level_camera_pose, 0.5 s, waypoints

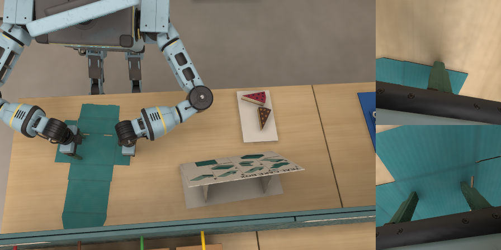R -397 1334 424, 21 98 -1, 3 0 100, 85. L -175 1329 417, 0 100 0, -3 0 -100, 0. Base. Camera 2090, 5 93 37, 100 -5 0
R401833356521598499503500600085 L456832354500600500497500400000 B500500500

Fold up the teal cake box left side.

R401836356521598498504501600085 L455828354500600500498500400000
